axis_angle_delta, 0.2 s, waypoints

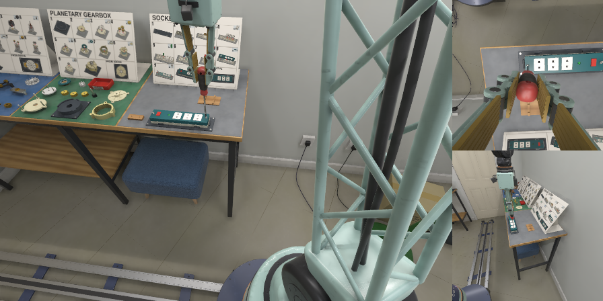R 675 60 222, 0 0 -100, 59 81 0, 31. Base. Camera 53 186 590, 61 -20 -77, -32 -95 0

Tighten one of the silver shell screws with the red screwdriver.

position: 0.1 -0.1 0.0; rotation: 0.00 0.00 1.00 21.3; gripper: 2.2
base: 0.0 0.0 0.0
